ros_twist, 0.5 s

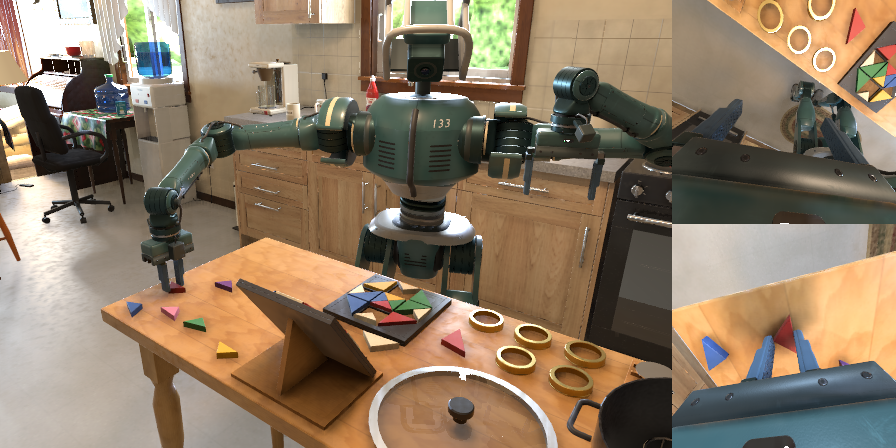R 416 -517 23, 0 0 -100, -94 34 0, 28. L 255 318 282, 0 0 -100, 0 -100 0, 110. Base. Camera 1318 194 590, -89 -29 -36, -31 95 -1

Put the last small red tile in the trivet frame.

right_twist: {linear: {x: 0.000, y: 0.017, z: 0.066}, angular: {x: 0.01, y: 0.01, z: 0.11}}
right_gripper: {position: 0.026}
left_twist: {linear: {x: 0.000, y: 0.000, z: 0.000}, angular: {x: 0.00, y: 0.00, z: 0.00}}
left_gripper: {position: 0.110}
cmd_vel: {linear: {x: 0.000, y: 0.000}, angular: {z: 0.000}}
